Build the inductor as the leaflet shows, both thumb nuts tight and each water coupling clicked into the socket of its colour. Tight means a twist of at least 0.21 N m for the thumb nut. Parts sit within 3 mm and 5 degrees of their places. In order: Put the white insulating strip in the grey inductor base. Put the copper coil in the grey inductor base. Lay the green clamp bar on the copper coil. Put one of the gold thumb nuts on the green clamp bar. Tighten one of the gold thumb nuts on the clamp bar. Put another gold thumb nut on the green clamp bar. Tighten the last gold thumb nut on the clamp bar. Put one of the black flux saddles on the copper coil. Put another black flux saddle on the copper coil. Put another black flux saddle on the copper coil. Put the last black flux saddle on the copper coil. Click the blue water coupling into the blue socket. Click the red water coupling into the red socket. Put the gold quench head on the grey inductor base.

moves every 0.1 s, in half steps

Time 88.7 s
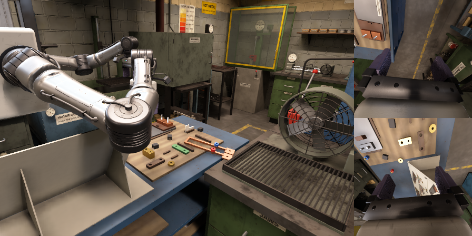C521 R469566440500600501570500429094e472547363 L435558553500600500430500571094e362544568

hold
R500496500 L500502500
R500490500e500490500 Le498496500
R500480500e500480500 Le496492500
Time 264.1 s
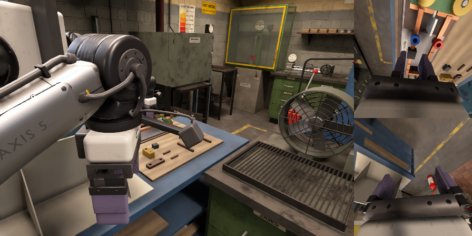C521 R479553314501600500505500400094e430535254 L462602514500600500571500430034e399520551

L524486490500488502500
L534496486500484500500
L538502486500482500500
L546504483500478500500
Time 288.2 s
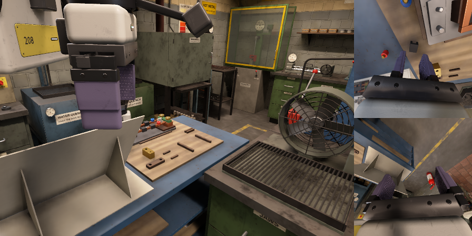C521 R479521314501600500505500400094e431503254 L438608464500600500596500526033e390544528

L500538498
L502534502
L502532502
L500532500
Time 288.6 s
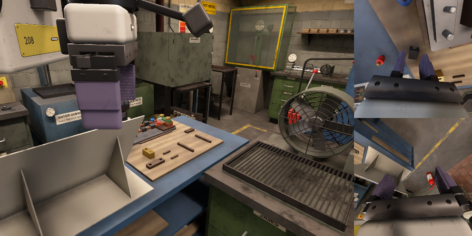C521 R479521314501600500505500400094e431503254 L438616464500600500596500527033e390546525

L498530500
L500522500
L500514500
hold
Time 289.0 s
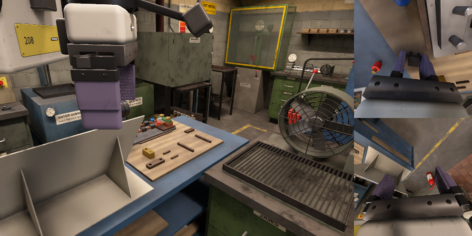C521 R479521314501600500505500400094e431503254 L438621464500600500596500527033e390548524

L500502500
hold
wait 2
L500500500500500500494
hold
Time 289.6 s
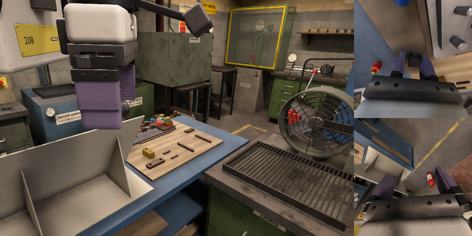C521 R479521314501600500505500400094e431503254 L438621464500600500596500527033e389548523

hold
L500500500500500500494
L500500500500500500494
L500500500500500500494
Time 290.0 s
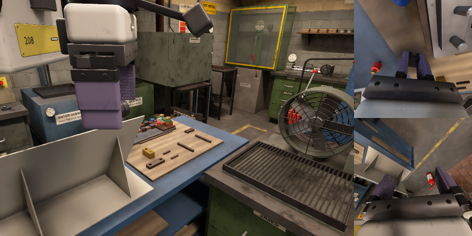C521 R479521314501600500505500400094e431503254 L438621464500600500596500527022e389548523

L500500500500500500494
hold
L500500500500500500494
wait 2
L500494500
L500488500
L498478500
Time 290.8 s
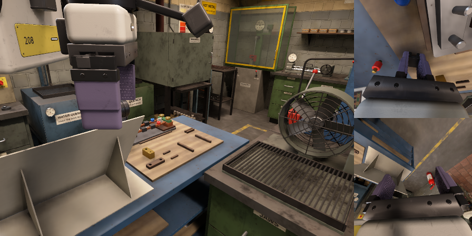C521 R479521314501600500505500400094e431503254 L438620464500600500596500527021e390547524

L498466500
L500454498
L502444500
L504442504500502500500
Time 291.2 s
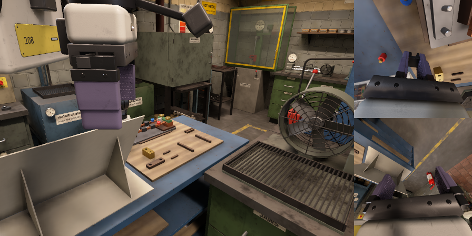C521 R479521314501600500505500400094e431503254 L438610464500600500596500527021e390545527

L504444510500506500500
L506458516500512500500
L508472520500516500500
L510484526500520500500
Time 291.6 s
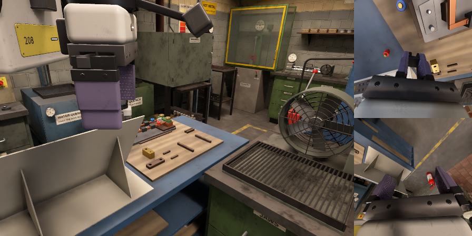C521 R479521314501600500505500400094e431503254 L439601467500600500598500519021e393539532

L512492534500526500500
L514498542500532500500
L515498544500534500500
L513498546500534500500
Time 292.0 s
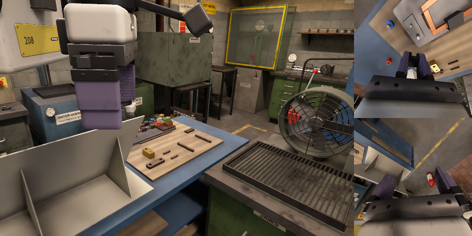C521 R479521314501600500505500400094e431503254 L442600476500600500600500496021e395530538

L513500546500534500500
L511500544500534500500
L510498542500534500500
L512498542500536500500
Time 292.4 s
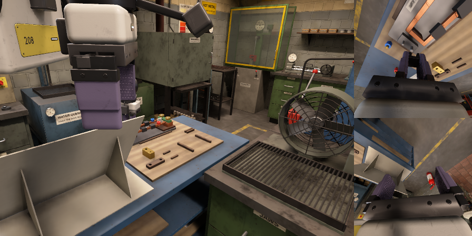C521 R479521314501600500505500400094e431503254 L445600485500600500596500470021e397521543

L514498542500536500500
L513496544500534500500
L513496544500534500500
L512498542500530500500
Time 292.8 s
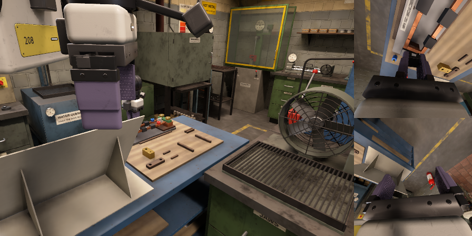C521 R479521314501600500505500400094e431503254 L448599495500600500584500446021e398514546

L508498536500528500500
L506498528500524500500
L508500524500518500500
L506512518500514500500
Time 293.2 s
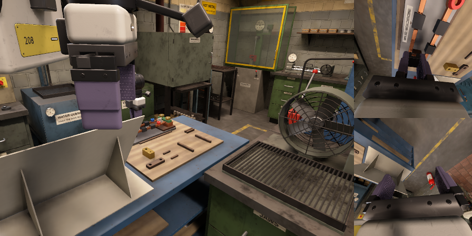C521 R479521314501600500505500400094e431503254 L450599501500600500573500432021e398509547

L502522512500510500500
L500526504
L498526502
L500522500
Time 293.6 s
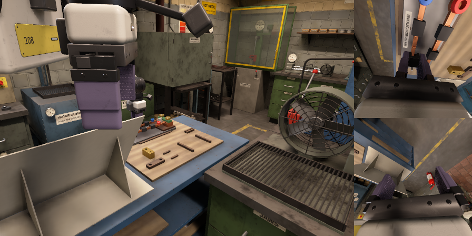C521 R479521314501600500505500400094e431503254 L450604503499600500570500429021e398512546

L502514500
hold
hold
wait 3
L500502500
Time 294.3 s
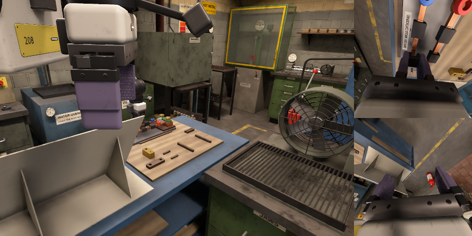C521 R479521314501600500505500400094e431503254 L450606503500600500570500429021e398513546

L498506500
L498508500
L498508500
L498510500
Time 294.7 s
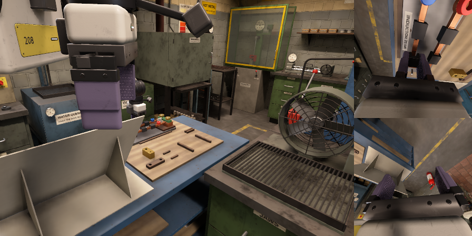C521 R479521314501600500505500400094e431503254 L450607503500600500570500429021e398514545

L500510500
L500510500
L500510500
L498510500
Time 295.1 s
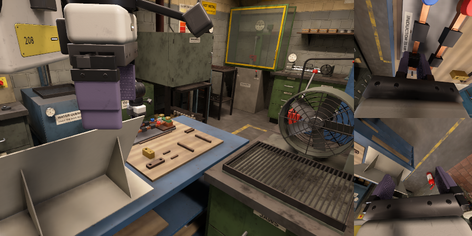C521 R479521314501600500505500400094e431503254 L450610503500600500570500429021e398516545

L498508500
L498506502
L500506502
hold
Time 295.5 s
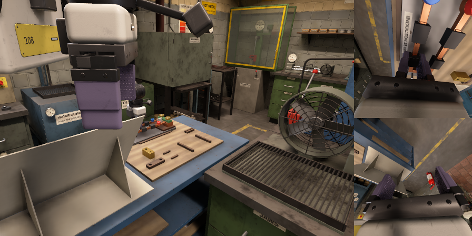C521 R479521314501600500505500400094e431503254 L450611503500600499570500429021e398517544

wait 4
L500500500500500500514
L500500500500500500508
hold
hold
